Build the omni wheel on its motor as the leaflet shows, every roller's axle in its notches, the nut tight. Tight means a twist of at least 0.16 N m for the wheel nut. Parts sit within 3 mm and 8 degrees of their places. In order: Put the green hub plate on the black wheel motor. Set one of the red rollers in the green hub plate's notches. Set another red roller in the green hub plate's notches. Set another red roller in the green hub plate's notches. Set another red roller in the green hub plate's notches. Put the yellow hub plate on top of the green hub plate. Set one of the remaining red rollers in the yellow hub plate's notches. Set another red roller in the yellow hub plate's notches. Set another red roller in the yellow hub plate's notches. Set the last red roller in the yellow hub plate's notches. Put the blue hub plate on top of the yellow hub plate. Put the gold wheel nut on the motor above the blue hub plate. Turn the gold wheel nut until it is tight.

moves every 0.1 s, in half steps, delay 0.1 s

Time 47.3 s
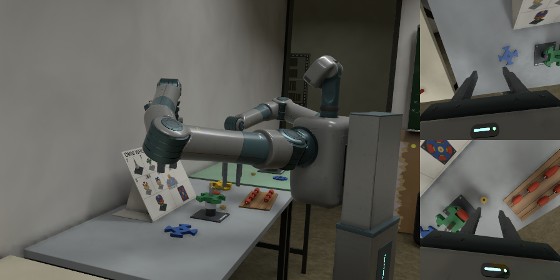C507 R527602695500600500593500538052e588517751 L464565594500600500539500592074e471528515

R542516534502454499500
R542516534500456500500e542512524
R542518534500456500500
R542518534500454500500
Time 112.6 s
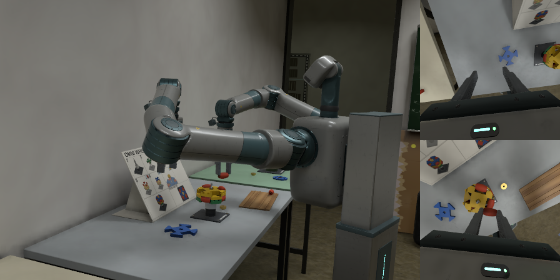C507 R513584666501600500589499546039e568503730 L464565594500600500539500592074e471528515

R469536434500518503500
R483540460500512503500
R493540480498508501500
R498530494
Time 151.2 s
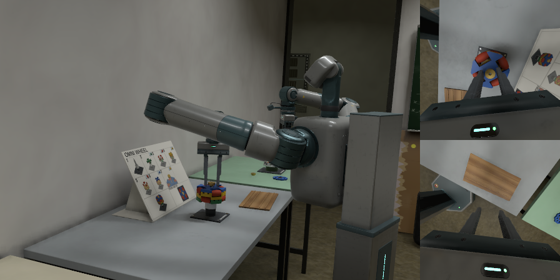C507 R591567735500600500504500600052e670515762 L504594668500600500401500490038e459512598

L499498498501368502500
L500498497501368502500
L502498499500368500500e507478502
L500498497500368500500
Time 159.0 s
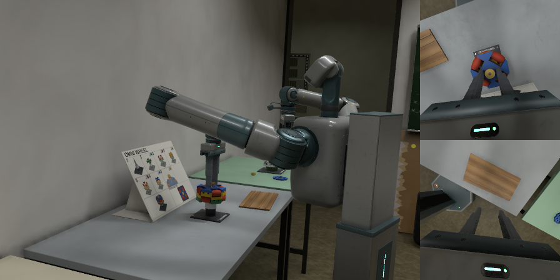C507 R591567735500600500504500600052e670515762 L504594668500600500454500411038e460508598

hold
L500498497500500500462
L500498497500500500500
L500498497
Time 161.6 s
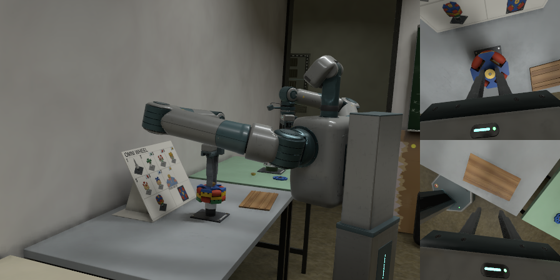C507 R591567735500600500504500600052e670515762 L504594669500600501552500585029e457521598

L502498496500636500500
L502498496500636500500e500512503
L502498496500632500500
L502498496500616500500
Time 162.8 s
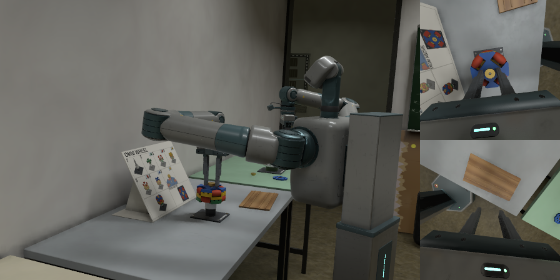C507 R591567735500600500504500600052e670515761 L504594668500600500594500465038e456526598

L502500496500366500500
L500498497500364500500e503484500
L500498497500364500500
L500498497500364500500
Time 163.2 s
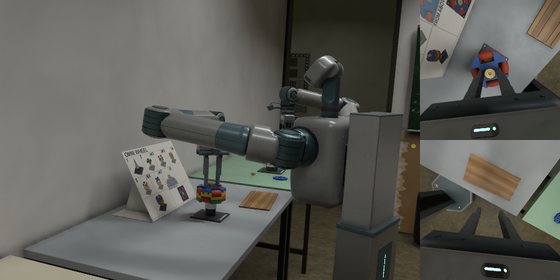C507 R591567735500600500504500600052e670515762 L504595668500600500592500539038e456524598

L500498497500364500500e503484500
L500498497500364500500
L500498497500364500500
L502498499500364500500e502484499
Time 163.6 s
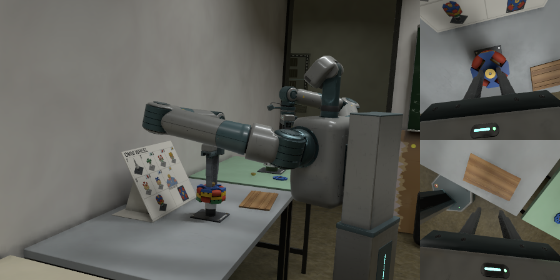C507 R591567735500600500504500600052e670515762 L504594668500600500524500597038e457520598

L500500497500364500500
L500498497500364500500
L500498497502366499500e503484498
L500498497502366499500
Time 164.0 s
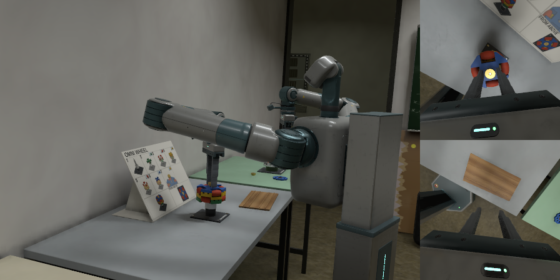C507 R591567735500600500504500600052e670515762 L504595668500600500455500589038e457518598

L500498497500364500500
L500498497500364500500
L500498497500364500500e506480501
L500500497500364500500
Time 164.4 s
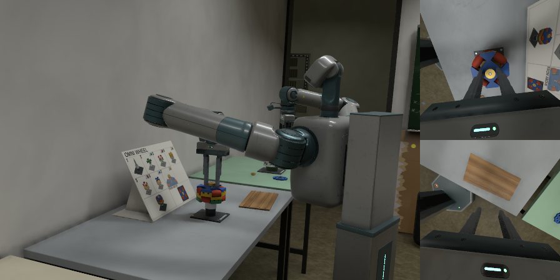C507 R591567735500600500504500600052e670515762 L504594668500600500404500529038e458515598

L502498499500364500500
L500498497500364500500e508480504
L500498497500368500500
L500498497500384500500
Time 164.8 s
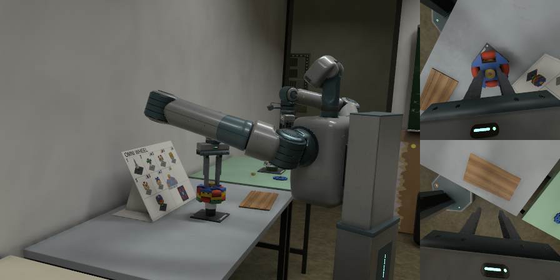C507 R591567735500600500504500600052e670515762 L504594668500600500414500450038e459511598

L500498497500408500500
L500498497500444500500
hold
hold
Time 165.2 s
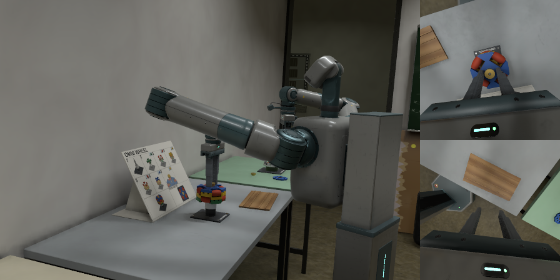C507 R591567735500600500504500600052e670515762 L504594668500600500456501410038e460509598

L502498499500498500462
hold
hold
hold
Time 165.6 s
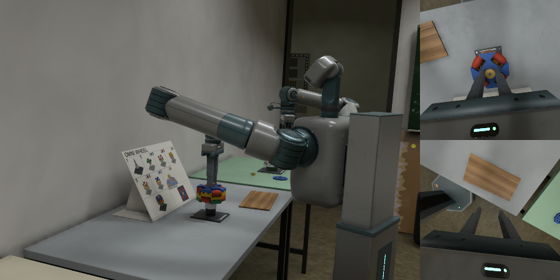C507 R591567735500600500504500600052e670515762 L504594668500600500460500408029e460509598

hold
hold
L500498497501546502500e500504503
L500500497501592502500
L500500497500626500500
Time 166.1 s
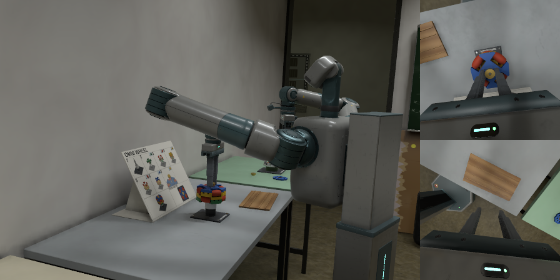C507 R591567735500600500504500600052e670515762 L504594668500600500448500414029e460509598

L500500497500634500500e493524500
L500500497500636500500
L500500497500636500500
L500500497500636500500e495524504
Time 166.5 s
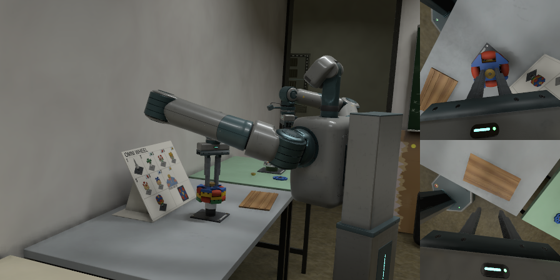C507 R591567735500600500504500600052e670515762 L504594668500600500405500468029e459512598

L500500497500636500500
L500500497500636500500e496518501
L500500497500636500500
L502500499500636500500
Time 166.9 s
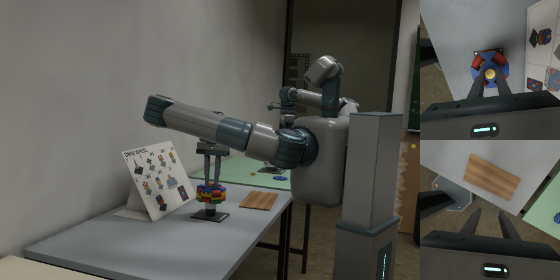C507 R591567735500600500504500600052e670515762 L504595668500600500412500547029e458516598

L502500499500636500500e496518501
L502500499500636500500
L503500498500636500500
L502500496500636500500e496520501
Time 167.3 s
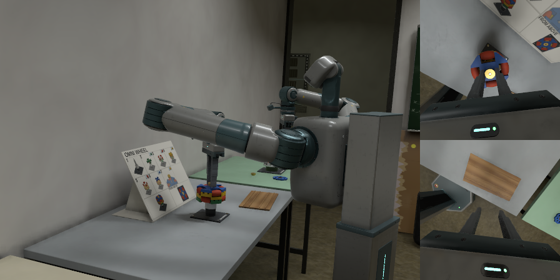C507 R591567735500600500504500600052e670515762 L504595668500600500473500596029e457518598

L502500496500636500500
L502500496500636500500
L502500496500636500500e497516500
L502500496499636498500
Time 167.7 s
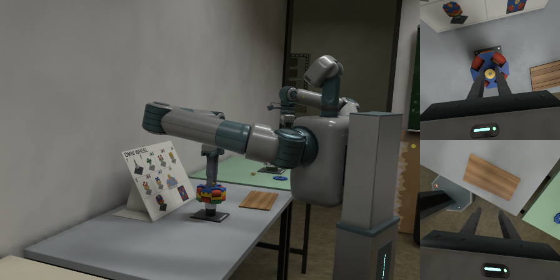C507 R591567735500600500504500600052e670515762 L504595669499600500552500585029e457522598

L502500496499636498500
L502500496500636500500e498520504
L502500496500632500500
L502500496500616500500
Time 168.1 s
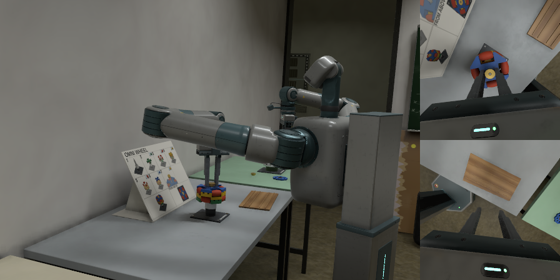C507 R591567735500600500504500600052e670515762 L504595669500600500598500521029e456524598

L502500496500592500515e500510503
L502500496500558500509
L500498497
hold
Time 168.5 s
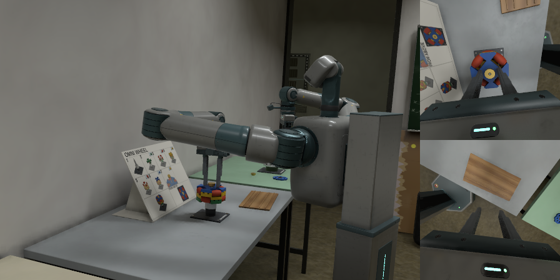C507 R591567735500600500504500600052e670515762 L504595668500600500593500462037e456526598

L499498498500492500500
L500498497500454500500
L500500497500410500500
L500498497500378500500e503486500
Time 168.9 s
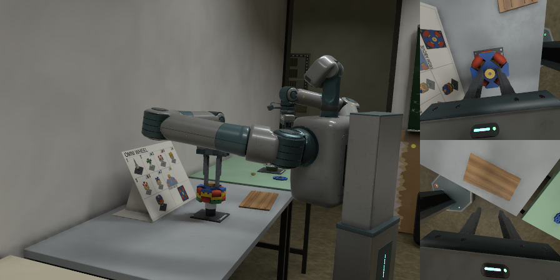C507 R591567735500600500504500600052e670515762 L504595668500600500594500466038e456526598

L500498497500368500500
L500498497500366500500
L500498497500364500500e502484499
L500498497500364500500
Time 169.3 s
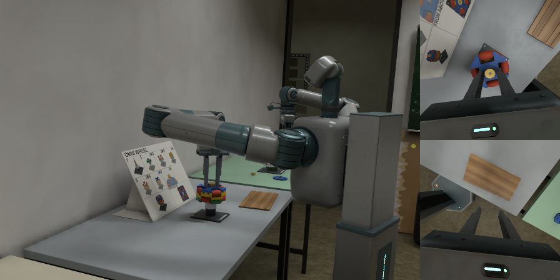C507 R591567735500600500504500600052e670515761 L504595668500600500588500548038e456523598

L500498497500364500500
L500500497500364500500
L500500497500364500500e503486500
L502498499500364500500
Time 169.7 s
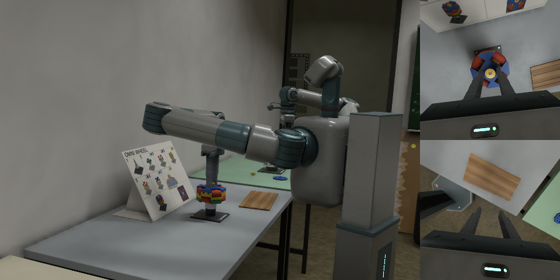C507 R591567735500600500504500600052e670515762 L504595668500600500535500594038e457521598

L502498499502364499500
L500498497500364500500e502482496
L500498497500364500500
L500498497500364500500
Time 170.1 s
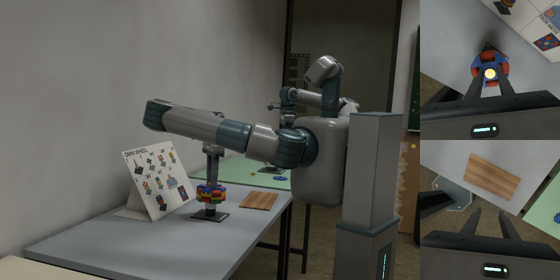C507 R591567735500600500504500600052e670515762 L504595668500600500446500584038e458517598

L500498497501364502500
L500498497501364502500e503480498
L500498497500364500500
L500498497500364500500
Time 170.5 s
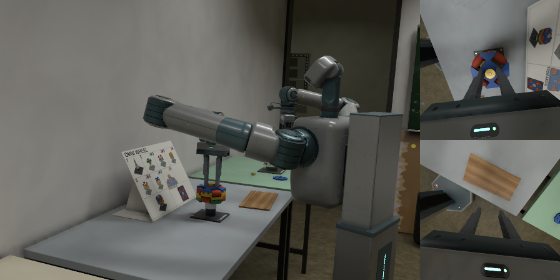C507 R591567735500600500504500600052e670515762 L504595668500600500404500529038e458515598

L500498497500364500500e505484504
L500498497500364500500
L500498497500368500500e507478502
L500500497500386500500
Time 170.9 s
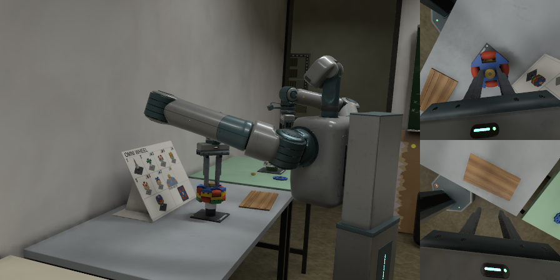C507 R591567735500600500504500600052e670515762 L504595668500600500419500441038e459511598

L500498500501408502500
L500498497501444502500
hold
L500498497
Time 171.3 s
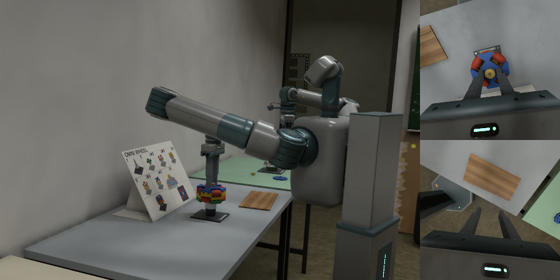C507 R591567735500600500504500600052e670515762 L504595668500600500457500410038e460509598

L500498497500500500462
hold
hold
hold
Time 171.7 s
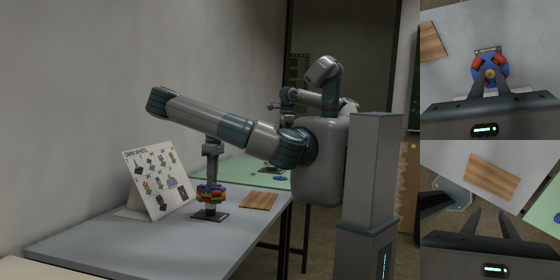C507 R591567735500600500504500600052e670515762 L504595668500600500459500409028e460509598

hold
hold
L500500497500544500500
L500500497500590500500e496516501
L500500497500624500500
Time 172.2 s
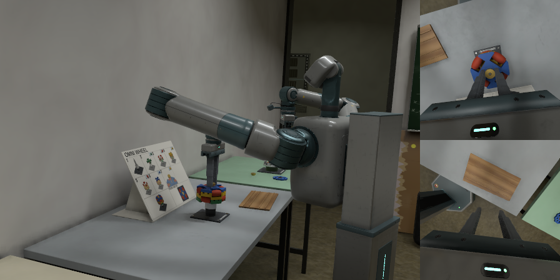C507 R591567735500600500504500600052e670515762 L504595668500600500448500415027e460509598

L500500497500634500500
L500500497500636500500e493524500
L500500497500636500500
L500500497500636500500
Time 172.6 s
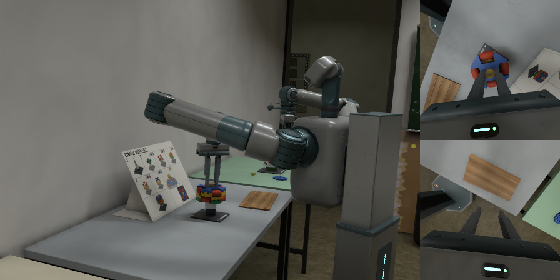C507 R591567735500600500504500600052e670515762 L504595668500600500403500478027e459513598

L500500497500636500500e496520501
L500500497500636500500
L500500497500636500500
L500500497500636500500e497518502
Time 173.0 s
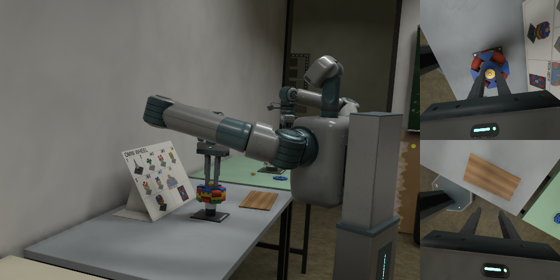C507 R591567735500600500504500600052e670515762 L504595668500600501417500555027e458516598

L502500499500636500500
L502500499500636500500
L502500496500636500500
L502500496500636500500e497518502
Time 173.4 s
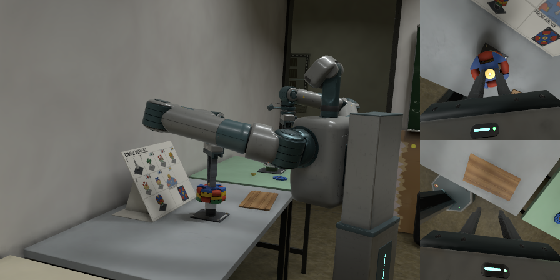C507 R591567735500600500504500600052e670515762 L504595668500600500483500599027e457519598

L502500496500636500500
L502500496500636500500
L502500496500636500500e499518506
L502500496500636500500
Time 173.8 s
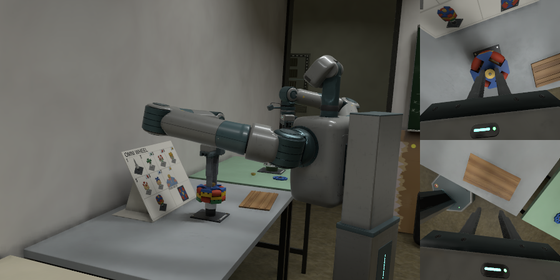C507 R591567735500600500504500600052e670515762 L504595669500600500560500580027e456522598

L502500496500636500500
L502500496500636500500e497512500
L502500496500632500500
L502500496500616500500
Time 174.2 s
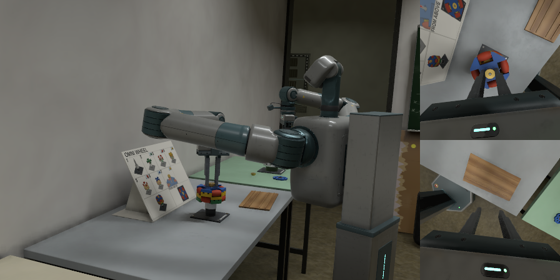C507 R591567735500600500504500600052e670515762 L504595669500600500599500511027e456525598

L502500496500592500514
L500500497500558500511
hold
L500498497
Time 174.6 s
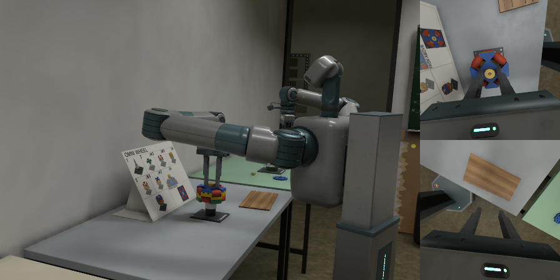C507 R591567735500600500504500600052e670515762 L504595668500600500592500460038e456526599

L500498497500494500500
L500498497500456500500
L500498497500412500500e500486497
L500498497500380500500
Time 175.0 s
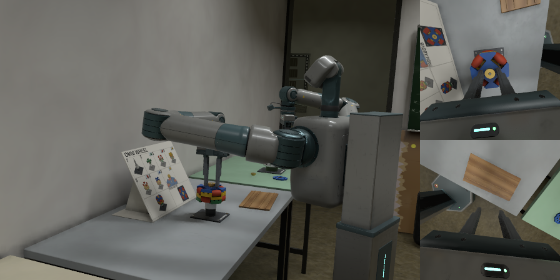C507 R591567735500600500504500600052e670515762 L504595668500600500596500471038e456526599

L500498497500370500500
L500498497500368500500
L500498497500368500500e502488499
L500498497500368500500
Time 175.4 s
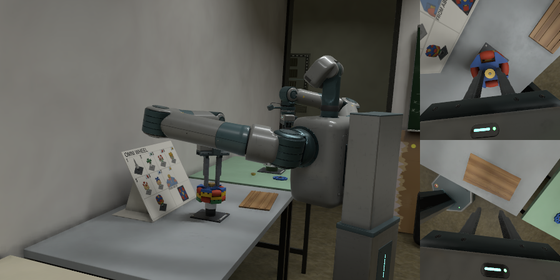C507 R591567735500600500504500600052e670515762 L504595668500600500589500546038e456524598

L502498499501368502500
L502498499500368500500e502484499
L500500497500368500500
L499498498502368499500
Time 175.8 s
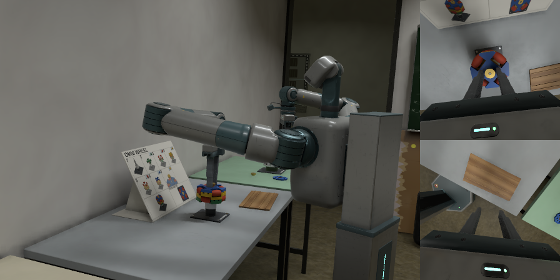C507 R591567735500600500504500600052e670515762 L504595669500600500520500598038e457520598

L500498497500368500500
L500498497500368500500e503484500
L500498497500368500500
L500498497501368502500
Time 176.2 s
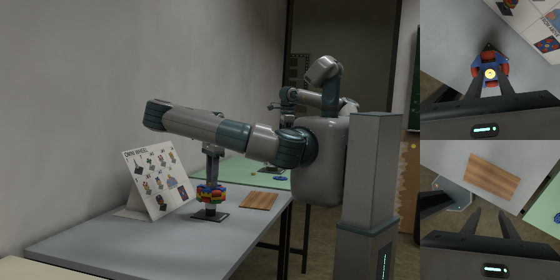C507 R591567735500600500504500600052e670515762 L504595669500600500444500583038e457518598

L500500497501368502500e503482498
L500500497500368500500
L500498497502368499500
L500498497500368500500
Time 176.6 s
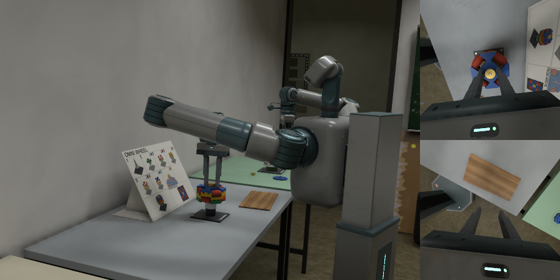C507 R591567735500600500504500600052e670515762 L504595668500600500404500528038e458515598

L500498497500372500500e505484504
L500498497500388500500
L500498497500410500500
L500498497500444500500
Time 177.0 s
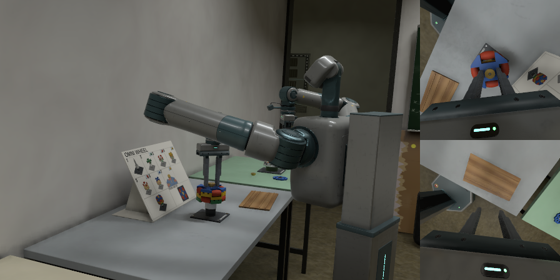C507 R591567735500600500504500600052e670515762 L504595668500600500410500456038e459513598

hold
hold
L502498499500500500462
hold
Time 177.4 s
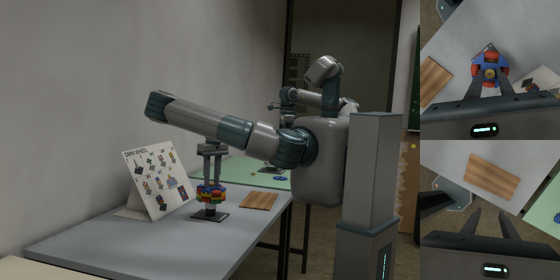C507 R591567735500600500504500600052e670515762 L504595668500600500419500441034e459512598

L500498497
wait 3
L500498497501538502500e499500498
L500498497501576502500
L500498497500604500500
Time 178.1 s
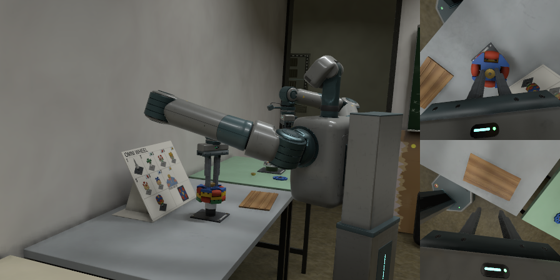C507 R591567735500600500504500600052e670515762 L504595668500600500417500445028e459512598

L500500497500610500500
L500500497500612500500e496518501
L500500497500612500500
L500500497500612500500
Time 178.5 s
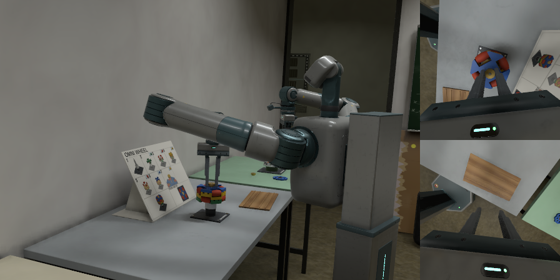C507 R591567735500600500504500600052e670515762 L504595668500600500400500505027e458515598

L500500497500610500500
L500500497500596500500e498514504
L500500497500576500500
L500498497500546500500
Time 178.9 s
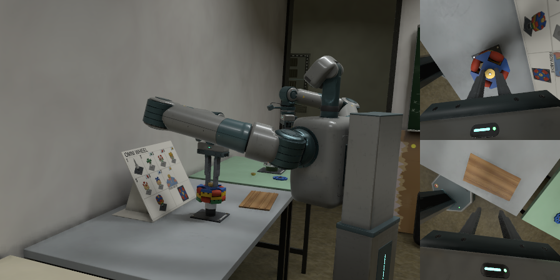C507 R591567735500600500504500600052e670515762 L504595668500600500428500569027e457517598

hold
hold
hold
hold
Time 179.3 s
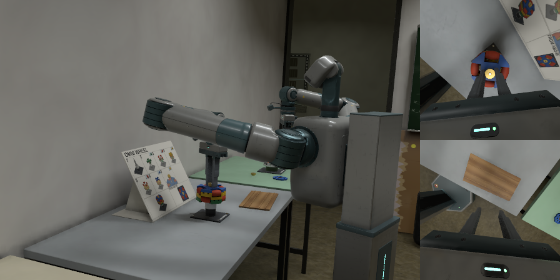C507 R591567735500600500504500600052e670515762 L504595668500600500438500579027e457518598

L500498497500522500500
L500498497500542500500
L500498497500558500500
L500498497500562500500e498508501
L500498497500564500500
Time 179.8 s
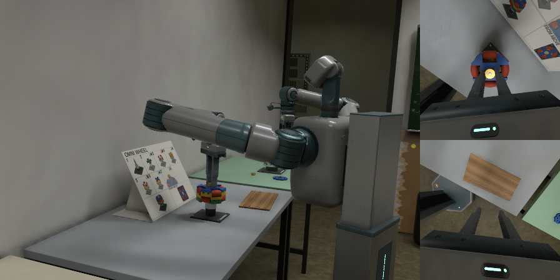C507 R591567735500600500504500600052e670515762 L504595668500600500455500589027e457519598

L500498497500564500500
L500498497500562500500
L500498497500562500500
L500498497500562500500e501506504
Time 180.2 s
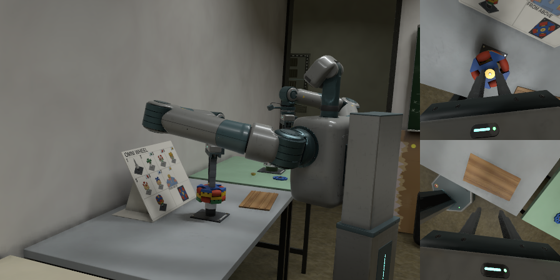C507 R591567735500600500504500600052e670515762 L504595669500600500491500600027e457520598

L500498497500564500500
L500498497500564500500
L500498497500562500500
L500498497500550500500
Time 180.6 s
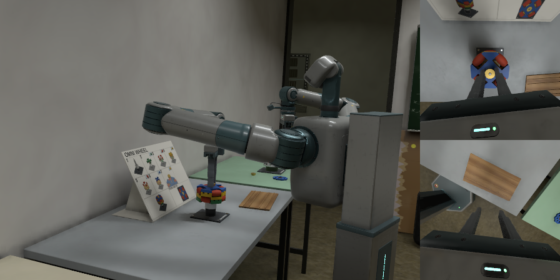C507 R591567735500600500504500600052e670515762 L504595669500600500528500596027e457521598

L500498497500486500500
hold
hold
hold
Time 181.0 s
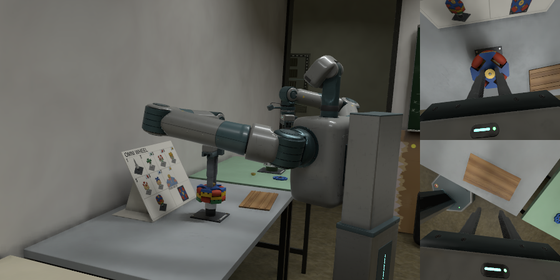C507 R591567735500600500504500600052e670515762 L504595669500600500532500595027e456522598

hold
L500500497500506500500
L500500497500516500500
L500500497500522500500
L500500497500524500500
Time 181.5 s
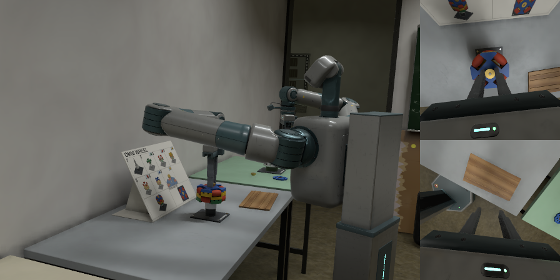C507 R591567735500600500504500600052e670515762 L504595669500600500534500594027e456522598

hold
hold
hold
hold
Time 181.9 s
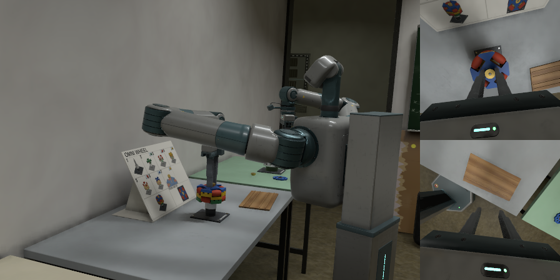C507 R591567735500600500504500600052e670515762 L504595669500600500542500591028e456523598

L500498497500504500532
hold
hold
hold
